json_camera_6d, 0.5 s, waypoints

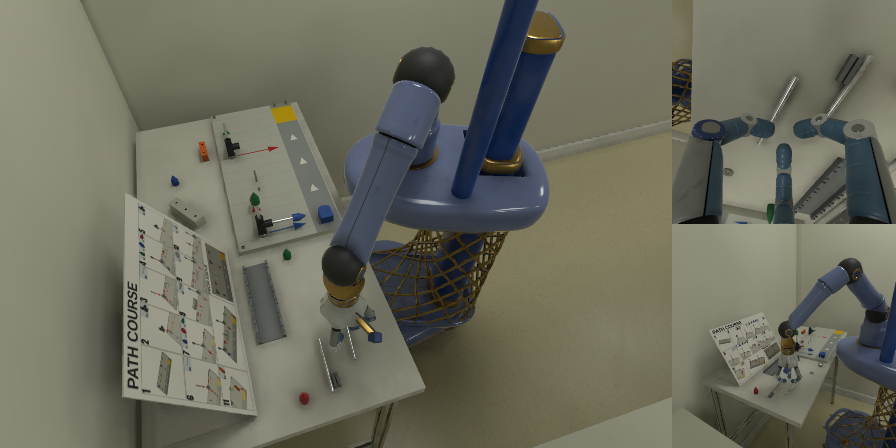R 15 225 894, 1 63 78, -99 14 -10, 24, tips 0 -20 133, 17 10 133, -17 10 133. Base. Camera 868, -1 -64 -77
{"arm": {"position": [0.015, 0.225, 0.894], "rotation": [0.171, 0.767, -0.619, -0.985, 0.138, -0.100], "gripper": 0.024, "thumb": [0.000, -0.020, 0.133], "index": [0.017, 0.010, 0.133], "middle": [-0.017, 0.010, 0.133]}, "base": [0.000, 0.000, 0.000]}

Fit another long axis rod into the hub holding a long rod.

{"arm": {"position": [0.019, 0.251, 0.928], "rotation": [0.205, 0.752, -0.626, -0.979, 0.164, -0.123], "gripper": 0.024, "thumb": [0.000, -0.020, 0.133], "index": [0.017, 0.010, 0.133], "middle": [-0.017, 0.010, 0.133]}, "base": [0.000, 0.000, 0.000]}
